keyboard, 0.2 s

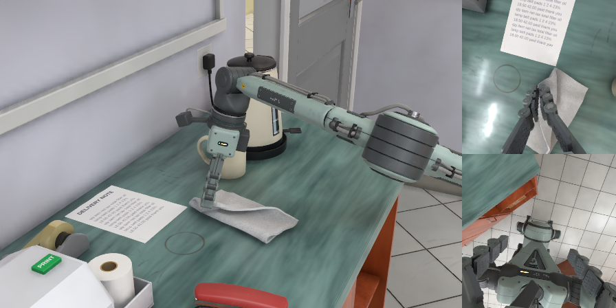R 610 355 1164, 0 100 0, 95 0 30, 116. L -49 563 977, -23 97 -2, 1 2 100, 3. Camera 614, 0 43 90, 100 1 0

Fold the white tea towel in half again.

L> d2 r5 w7 k2 e4 j1 x3
